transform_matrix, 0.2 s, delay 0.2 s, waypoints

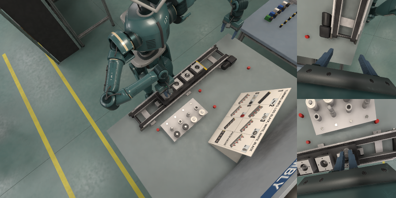R 373 -156 1045, 23 0 -97, 0 -100 0, 13. L 320 430 1071, 0 0 -100, -100 0 0, 80. Base. Camera 682 -410 1943, -37 15 -92, 62 77 -13
right matrix: 0.973 -0.005 0.229 0.373 -0.005 -1.000 0.000 -0.156 0.229 -0.001 -0.973 1.045; gripper: 0.013
left matrix: -0.001 -1.000 0.002 0.320 -1.000 0.001 -0.001 0.430 0.001 -0.002 -1.000 1.071; gripper: 0.080
base: 0.000 0.000 0.000

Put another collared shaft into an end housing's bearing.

right matrix: 0.960 -0.006 0.279 0.331 -0.005 -1.000 -0.002 -0.143 0.279 0.000 -0.960 1.036; gripper: 0.000
left matrix: -0.001 -1.000 0.001 0.319 -1.000 0.001 -0.007 0.431 0.007 -0.001 -1.000 1.071
